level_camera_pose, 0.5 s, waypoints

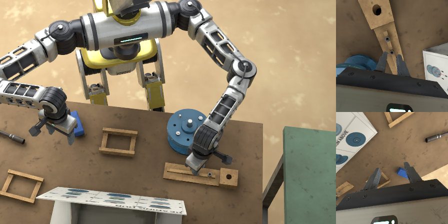R -257 1505 849, 0 100 0, -87 0 49, 65. L 191 1605 795, 0 100 0, -62 0 -79, 26. Base. Camera 2466, 5 84 53, 100 -6 0
R436876462500600500413500549065 L548901449500600500438500421026 B500500500

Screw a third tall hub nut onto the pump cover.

L548903449500600500439500421026
